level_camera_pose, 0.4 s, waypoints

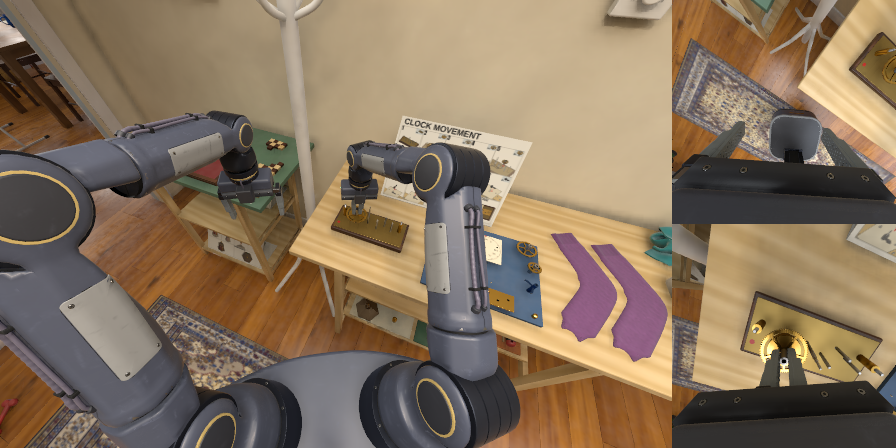R 71 644 571, 0 100 0, 100 0 3, 10. L -200 486 426, 0 100 0, 99 0 11, 110. Base. Camera 736, 0 78 62, 100 0 0
R518661393500600500600500503010 L450622356500600500599500511110 B500500500

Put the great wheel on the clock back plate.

R518664393500600500600500503000
